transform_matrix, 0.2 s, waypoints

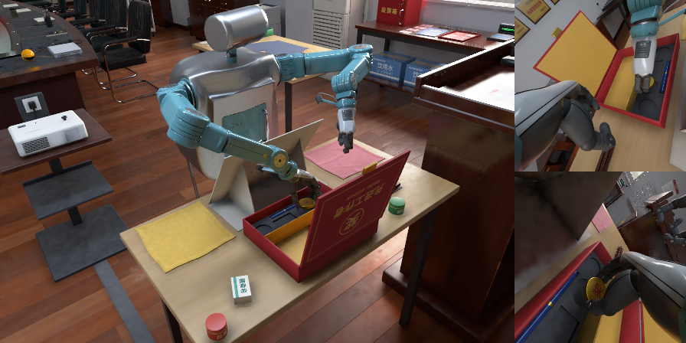R 476 -10 70, 24 -1 -97, 1 100 -1, 49, tips 16 17 125, 21 80 126, 4 81 125. L 481 161 201, 0 0 -100, -82 57 0, 19, tips 17 -23 106, 17 -70 108, 6 -44 74. Base. Camera 1229 -755 854, -68 50 -53, 61 79 -5
right matrix: -0.971 0.008 0.239 0.476 0.006 1.000 -0.007 -0.010 -0.239 -0.005 -0.971 0.070; gripper: 0.049; thumb: 0.016 0.017 0.125; index: 0.021 0.080 0.126; middle: 0.004 0.081 0.125
left matrix: -0.573 -0.820 0.000 0.481 -0.820 0.573 0.005 0.161 -0.004 0.003 -1.000 0.201; gripper: 0.019; thumb: 0.017 -0.023 0.106; index: 0.017 -0.070 0.108; middle: 0.006 -0.044 0.074
base: 0.000 0.000 0.000

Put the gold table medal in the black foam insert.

right matrix: -0.970 0.010 0.242 0.476 0.009 1.000 -0.004 -0.011 -0.242 -0.002 -0.970 0.061; gripper: 0.035; thumb: 0.016 0.024 0.124; index: 0.021 0.075 0.125; middle: 0.004 0.079 0.125
left thumb: 0.017 -0.023 0.107; index: 0.018 -0.070 0.108
